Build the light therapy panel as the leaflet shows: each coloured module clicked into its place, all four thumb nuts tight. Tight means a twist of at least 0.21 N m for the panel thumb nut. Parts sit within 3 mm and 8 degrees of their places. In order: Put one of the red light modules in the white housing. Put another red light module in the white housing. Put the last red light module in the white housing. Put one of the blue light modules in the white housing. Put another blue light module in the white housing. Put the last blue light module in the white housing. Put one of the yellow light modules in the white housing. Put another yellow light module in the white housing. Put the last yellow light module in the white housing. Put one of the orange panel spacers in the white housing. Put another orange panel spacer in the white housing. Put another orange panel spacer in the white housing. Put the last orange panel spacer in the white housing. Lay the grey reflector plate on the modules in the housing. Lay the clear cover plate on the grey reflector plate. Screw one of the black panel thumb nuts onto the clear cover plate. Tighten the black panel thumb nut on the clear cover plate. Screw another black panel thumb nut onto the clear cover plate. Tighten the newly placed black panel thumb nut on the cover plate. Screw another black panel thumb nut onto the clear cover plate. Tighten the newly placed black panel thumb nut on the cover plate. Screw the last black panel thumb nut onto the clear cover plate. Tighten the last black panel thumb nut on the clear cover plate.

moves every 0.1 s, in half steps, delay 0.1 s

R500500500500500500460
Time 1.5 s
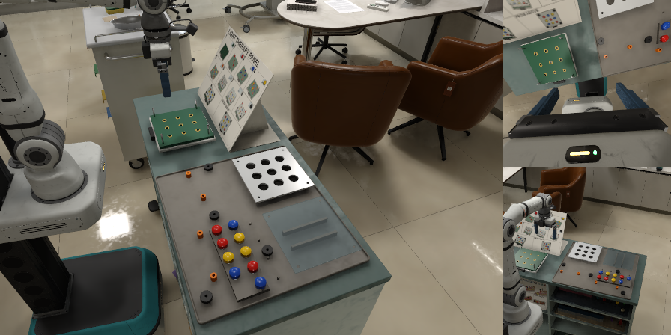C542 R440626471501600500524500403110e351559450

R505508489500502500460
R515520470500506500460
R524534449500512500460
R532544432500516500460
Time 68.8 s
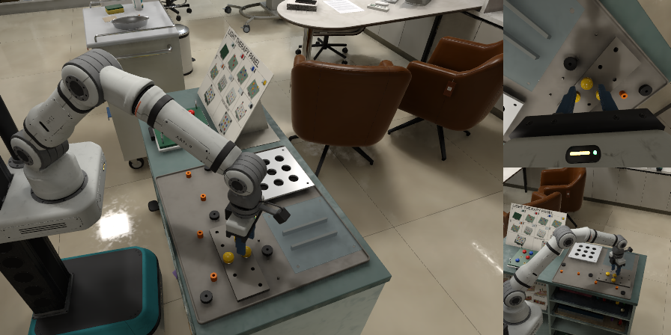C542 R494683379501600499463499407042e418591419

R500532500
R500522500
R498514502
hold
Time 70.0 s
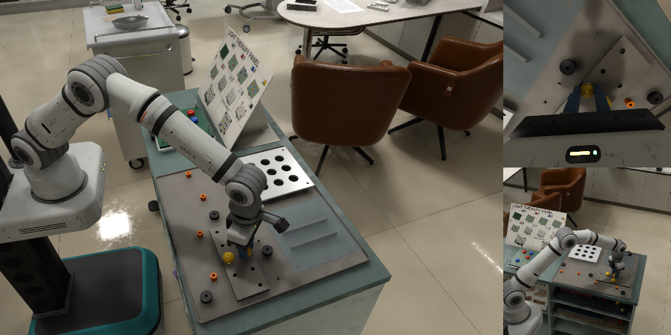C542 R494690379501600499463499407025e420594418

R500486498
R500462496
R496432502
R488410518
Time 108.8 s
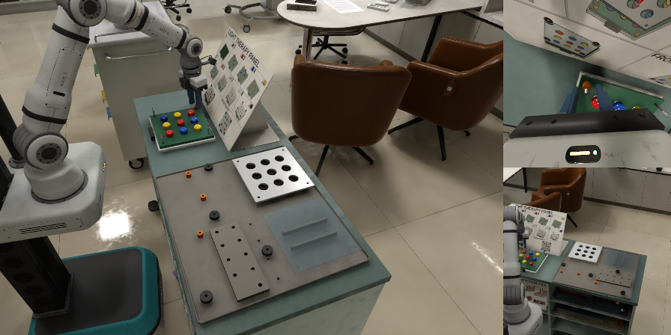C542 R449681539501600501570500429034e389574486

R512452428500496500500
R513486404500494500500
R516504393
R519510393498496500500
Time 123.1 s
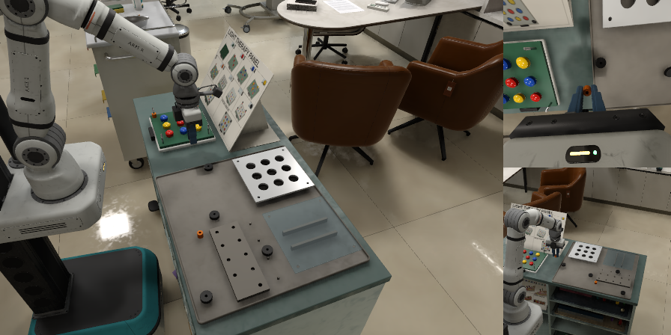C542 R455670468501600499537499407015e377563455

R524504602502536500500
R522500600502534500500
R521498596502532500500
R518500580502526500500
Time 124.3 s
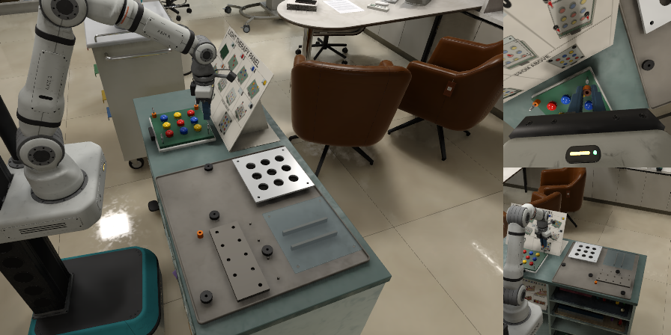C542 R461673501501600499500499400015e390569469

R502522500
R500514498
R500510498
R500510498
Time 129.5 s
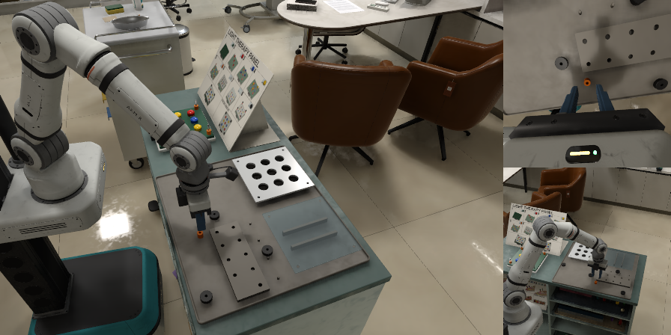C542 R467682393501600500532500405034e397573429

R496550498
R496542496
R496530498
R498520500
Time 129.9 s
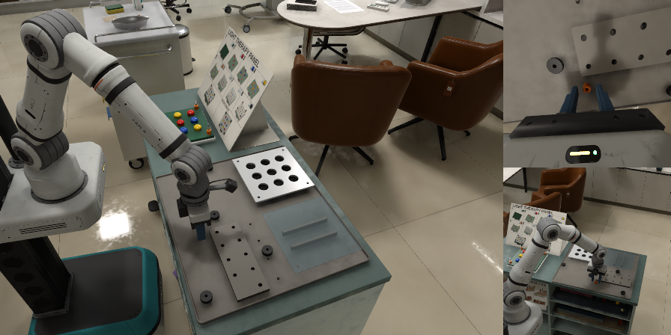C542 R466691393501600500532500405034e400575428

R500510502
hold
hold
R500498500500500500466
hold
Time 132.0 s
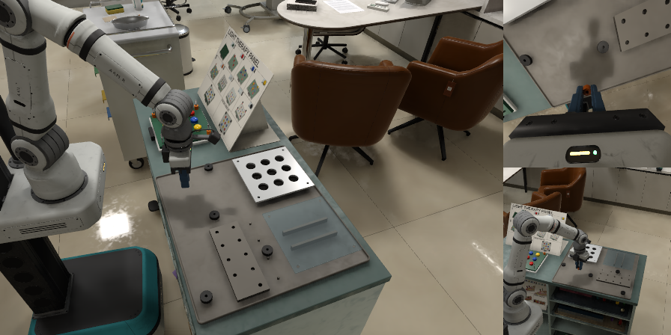C542 R453671422501600499510499401014e379564443

R452502602502522500500
R456502604500522502500
R458502604500522502500
R457502600502522500500
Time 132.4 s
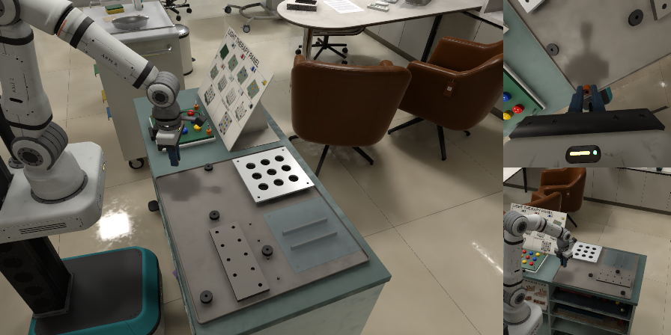C542 R442671447501600498491498400014e367561450

R455500598502522500500
R454498602502522500500
R454498604502522502500
R454500602502522502500
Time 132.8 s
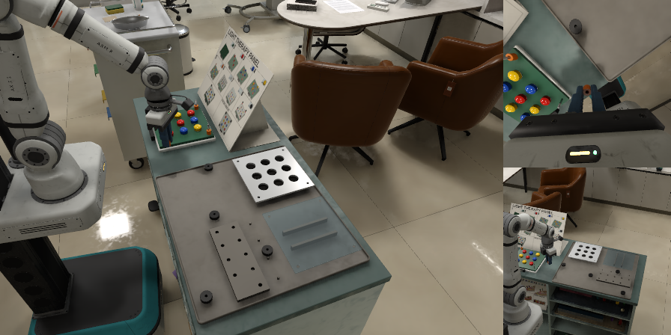C542 R432671466501600498477499403014e361560452

R457502598502522500500
R465502581502518500500
R475500559502512502500
R488500532502506502500
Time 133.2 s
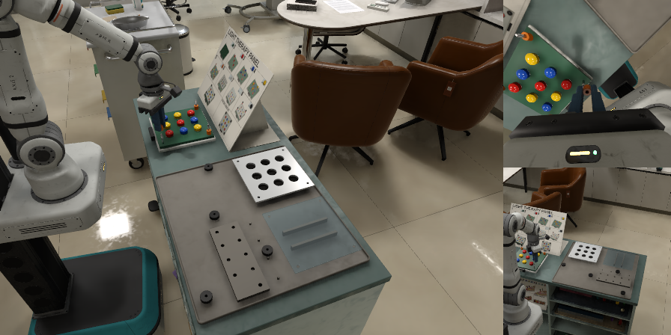C542 R423671485501600498463499407014e358560454

R497500510
hold
hold
R502516498
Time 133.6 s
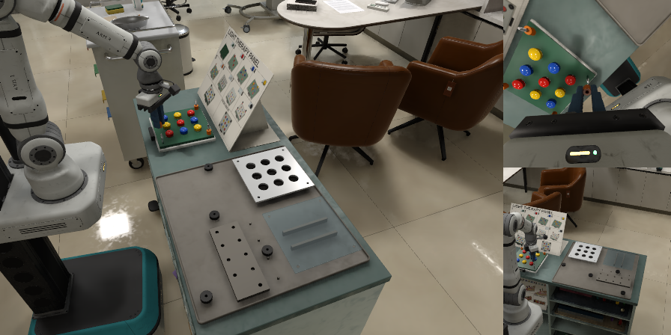C542 R422671488501600499461500408014e358560454

R503530494
R502528496
R500518498
R498512498
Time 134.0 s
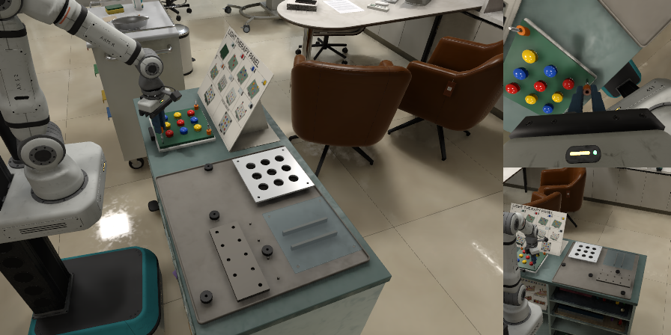C542 R423676487500600499462499408014e361560456

R502510498
R502512498
R502512498
R502508498
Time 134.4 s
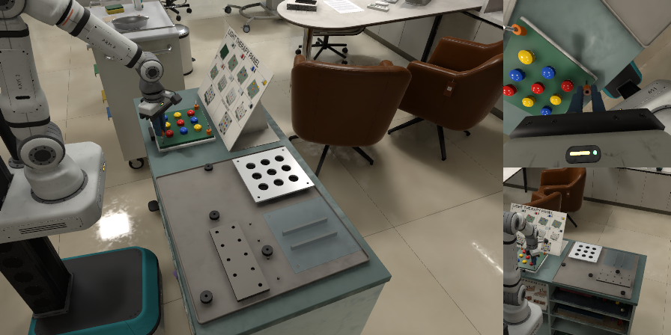C542 R423679487501600499462500408014e363560457

hold
hold
R502516498
R504530498
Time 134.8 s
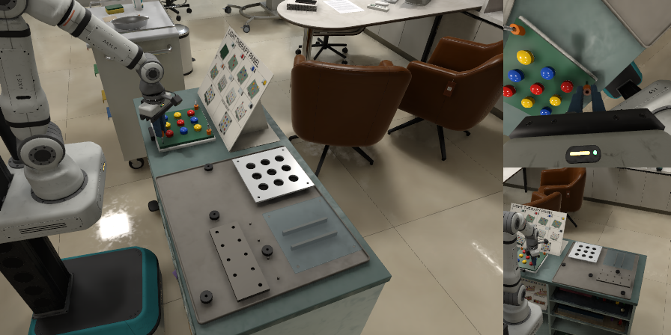C542 R423680487501600500462500408014e364560457

R504534498
R502528498
R502520500
R504514500
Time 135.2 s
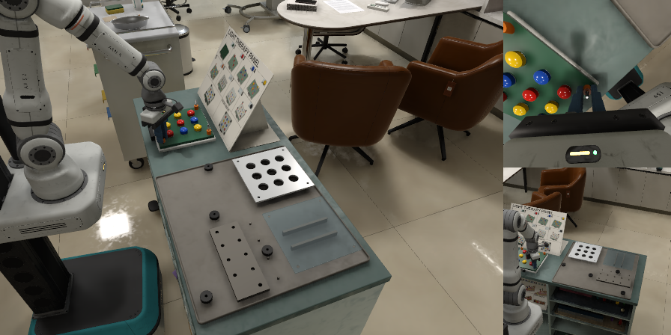C542 R423686487500600499462499408014e368561459

R502508498
R502504498500500498520
hold
hold
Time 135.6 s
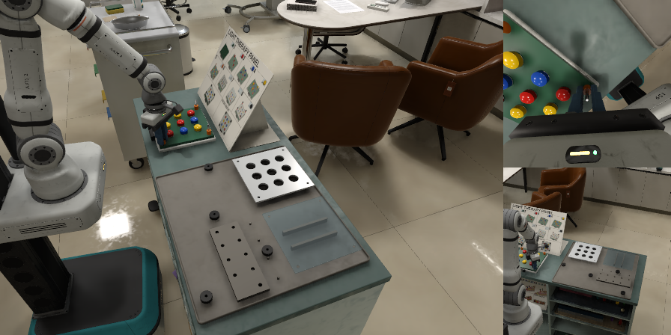C542 R423688487501600499462500408015e370562460

hold
hold
hold
R500494500
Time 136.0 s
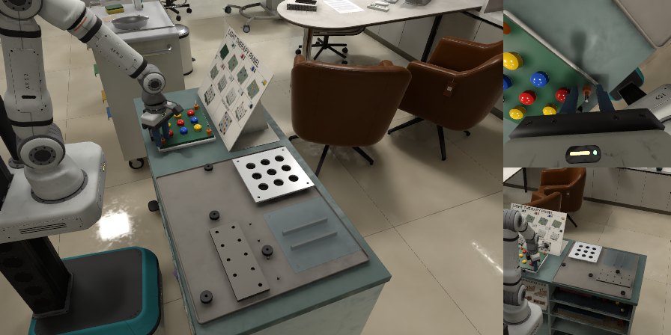C542 R423688487501600499462500408034e370562460

R498472500
R502446498
R523428489500494500500
R548430480500488502540
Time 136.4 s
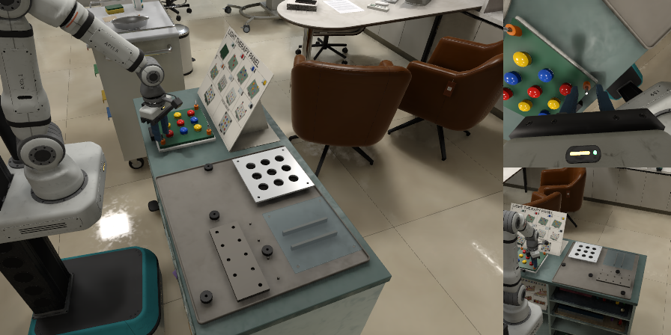C542 R424680486501600499462500407034e365561458

R575458473500482502540
R595490469500476500540
R604504463500472500540
R606506459500472500540
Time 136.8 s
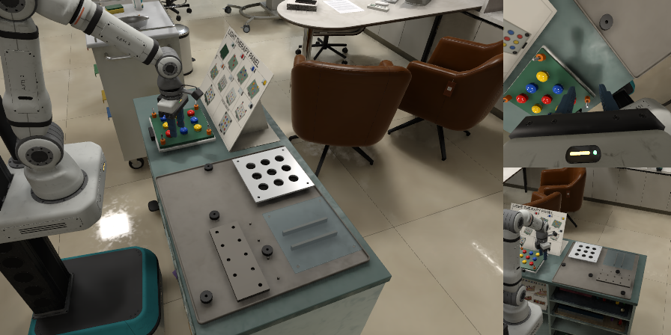C542 R441672480501600500477500403049e369561457

R606508457498474498536
R606512461498474498500
R606510461500472498500
R606506459500472498500
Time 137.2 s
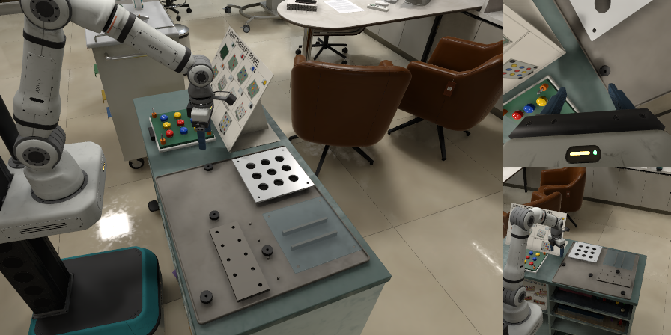C542 R465674471500600500497500400085e387566458

R603506455500474498500
R603510455500474498500
R604512459500472500500
R605510465498472500500
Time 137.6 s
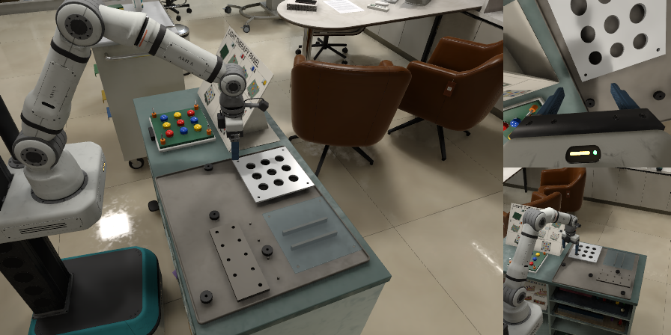C542 R488675461501600500517500401089e404575456

R605508465498474498500
R600508464500476498500
R579516468500480498500
R552524480500486498500
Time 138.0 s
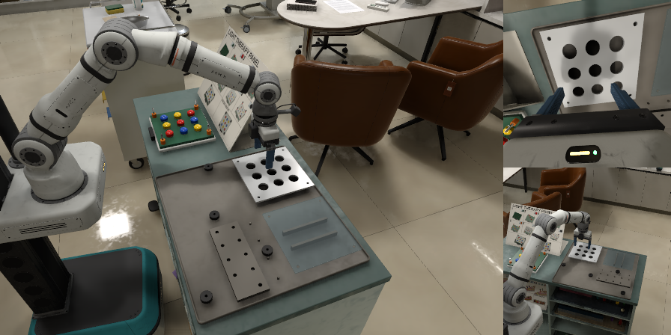C542 R513678453501600500537500407089e425591453

R523518491
R508506497
hold
hold
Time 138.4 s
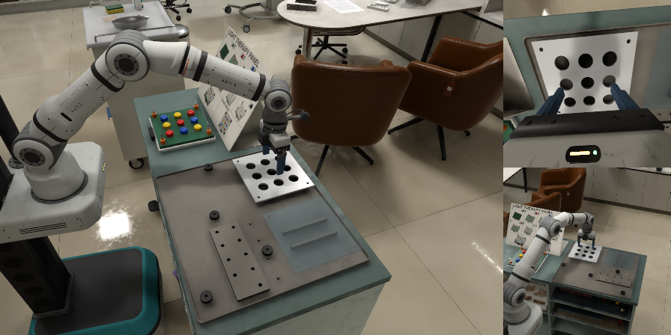C542 R516680452501600500540500408089e427594453

R500518500
R500536498
R500540498
R500534498
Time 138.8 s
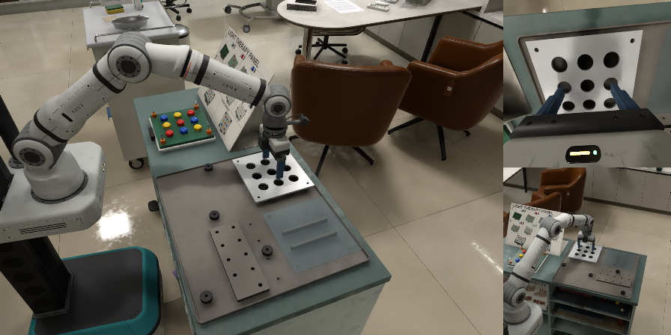C542 R516685451501600500540500408089e428596453

R498524498
R498514498
hold
R500500500
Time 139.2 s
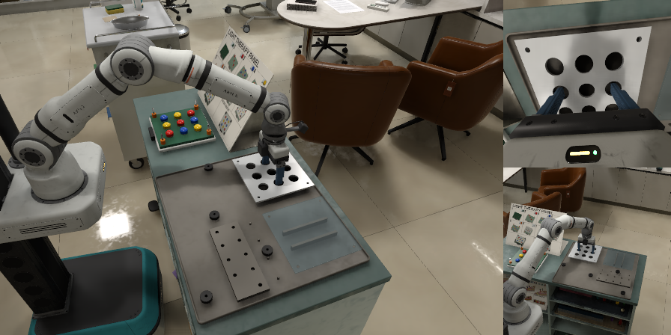C542 R516690451501600500540500408089e430597453

R500500500500500500460
R500500500500500500460
R500500500500500500460
R500498500500500500460
R500500500500500500460
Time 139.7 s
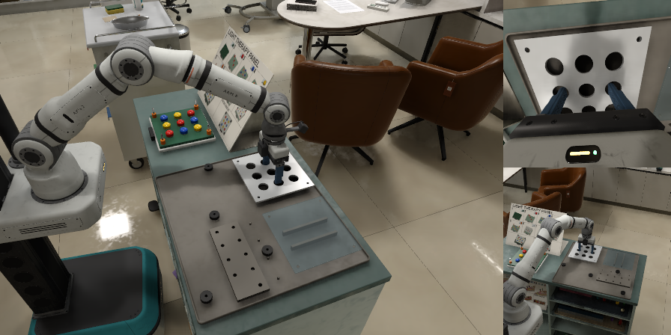C542 R516690451501600500540499408076e430597453

R500500500500500500490
R500494500500500500490
R498472500500500500490
R494444501
R479420494
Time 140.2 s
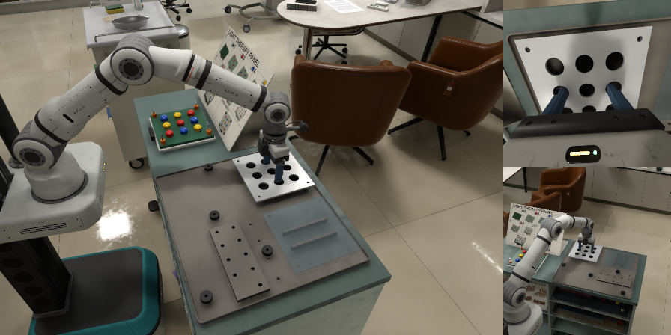C542 R516688451501600500540500408076e429596453

R460416487
R431444480
R405476477
R392494475
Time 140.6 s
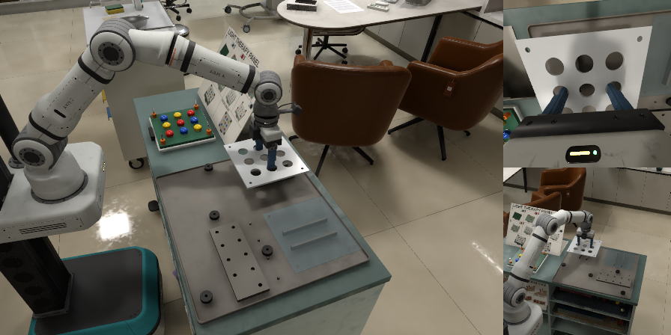C542 R508673449502600500540499408076e419586451

R390496475
R390498493500502502500
R393498517
R405498546
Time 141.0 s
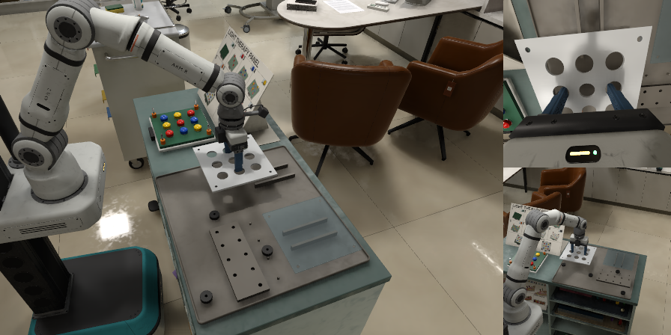C542 R484673444502600500539500408076e400572450

R419498568
R432500587
R439500596
R446502601
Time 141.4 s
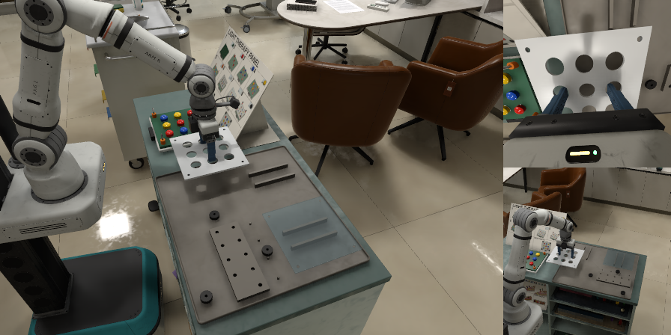C542 R466673458501600500539499408076e386566454

R450506601
R452506602
R452502602502502500500
R450498601
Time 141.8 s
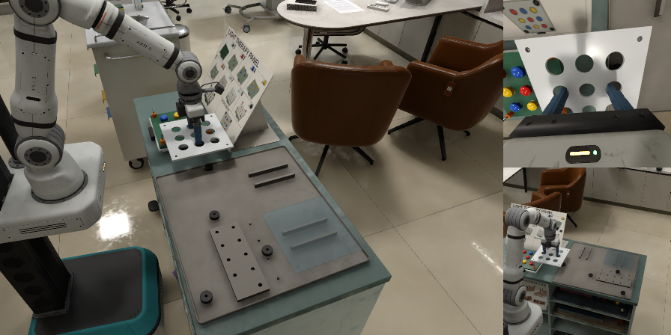C542 R454674480501600500539499408076e380564460

R447496599
R448494601
R449496599
R463504577
